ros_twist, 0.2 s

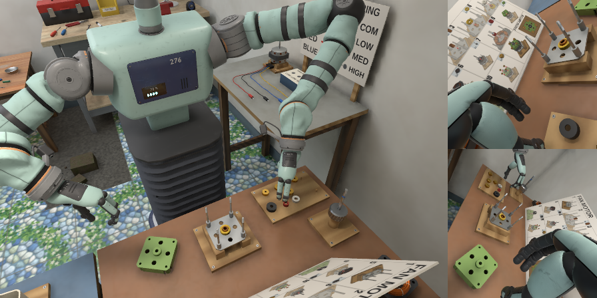R 409 -249 202, 0 0 -100, 49 87 0, 30, tips 13 18 104, 20 61 105, 5 61 105. L 448 179 95, 1 0 -100, -81 58 0, 34, tips 13 -16 104, 20 -63 105, 6 -63 105. Base. Camera 820 -140 664, -69 29 -66, 43 90 -5

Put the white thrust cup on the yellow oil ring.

right_twist: {linear: {x: -0.001, y: 0.002, z: 0.001}, angular: {x: 0.00, y: 0.00, z: 0.00}}
right_gripper: {position: 0.031}
right_thumb: {thumb_x: 0.000, thumb_y: 0.000, thumb_z: 0.000}
right_index: {index_x: 0.000, index_y: 0.000, index_z: 0.000}
right_middle: {middle_x: 0.000, middle_y: 0.000, middle_z: 0.000}
left_twist: {linear: {x: -0.010, y: 0.177, z: -0.096}, angular: {x: -0.01, y: -0.01, z: -0.49}}
left_gripper: {position: 0.035}
left_thumb: {thumb_x: 0.000, thumb_y: 0.000, thumb_z: 0.000}
left_index: {index_x: 0.000, index_y: 0.000, index_z: 0.000}
left_middle: {middle_x: 0.000, middle_y: 0.000, middle_z: 0.000}
cmd_vel: {linear: {x: 0.000, y: 0.000}, angular: {z: 0.00}}
